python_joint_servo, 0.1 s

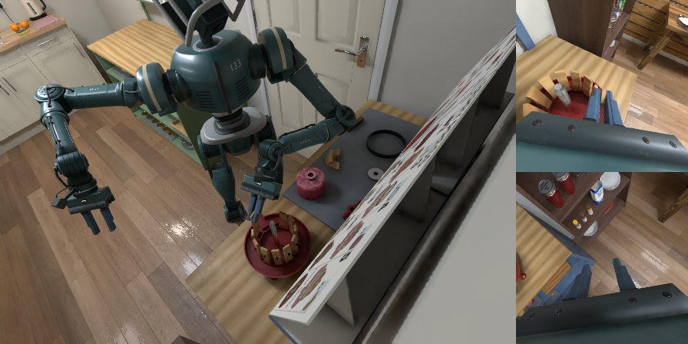R joints 42 105 -48 120 81 -54 33, 407 -469 1060, 49 -6 -87, -13 -99 0, 40. L joints 52 27 -66 111 33 -60 33, 500 -33 1004, 57 -54 -62, -69 -72 0, 9. Torso joints 459. Base. Camera 924 -15 1701, -64 5 -76, 26 95 -16
right.servo_j([0.724, 1.824, -0.838, 2.088, 1.414, -0.935, 0.570])
right.gripper.move(0.040)
left.servo_j([0.904, 0.472, -1.150, 1.941, 0.578, -1.043, 0.570])
left.gripper.move(0.009)
torso.move(0.459)
base.move(0.000, 0.000, 0.000)

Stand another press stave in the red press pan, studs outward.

left.servo_j([0.873, 0.472, -1.161, 1.920, 0.548, -1.010, 0.566])
left.gripper.move(0.000)
